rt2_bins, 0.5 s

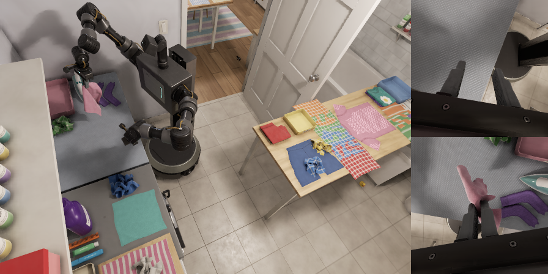R 477 -201 1192, 17 -5 -98, 8 -99 6, 7. L 449 166 995, -12 -49 -86, -99 16 5, 44. Base. Camera 761 973 2238, -45 -34 -83, -71 70 9

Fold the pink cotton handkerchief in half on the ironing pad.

0 127 146 134 120 129 167 240 136 75 122 79 135 120 152 128 128 128
